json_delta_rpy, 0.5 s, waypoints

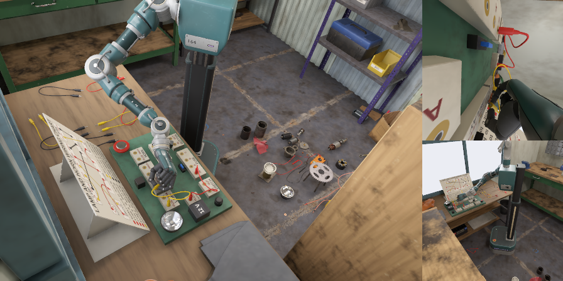R 629 -1 834, 80 -29 -53, 38 92 6, 1, tips 19 34 107, 21 56 108, 7 45 63, -10 43 56, -22 42 51. Base. Camera 1211 182 1791, -67 -3 -74, -19 97 14

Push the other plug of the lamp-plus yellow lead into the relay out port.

{"arm": {"position": {"x": 0.1, "y": 0.2, "z": 4.8}, "grip": 0.00, "thumb": {"thumb_x": 0.4, "thumb_y": 5.0, "thumb_z": -1.4}, "index": {"index_x": -0.5, "index_y": -5.9, "index_z": -3.7}, "middle": {"middle_x": 0.0, "middle_y": 0.0, "middle_z": -0.1}, "ring": {"ring_x": -0.2, "ring_y": -0.7, "ring_z": 0.4}, "little": {"little_x": 0.3, "little_y": 0.1, "little_z": 0.1}}}
